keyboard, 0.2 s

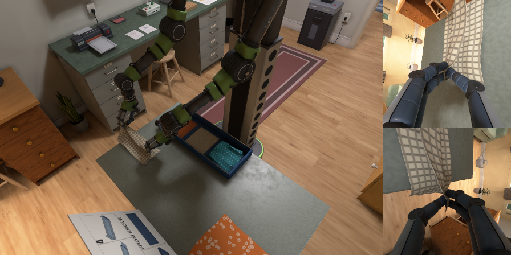R -411 888 774, -36 74 -57, -52 -67 -53, 0, tips 0 -5 146, 12 5 147, -12 6 148. L -259 889 625, -74 66 -11, 52 67 53, 0, tips 0 5 147, 12 -6 147, -12 -5 148. Base. Camera 950, -5 77 64, 100 7 0

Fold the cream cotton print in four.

R> d6 f12 w6 i1 l1 L> d5 f11 w6 i1 l1
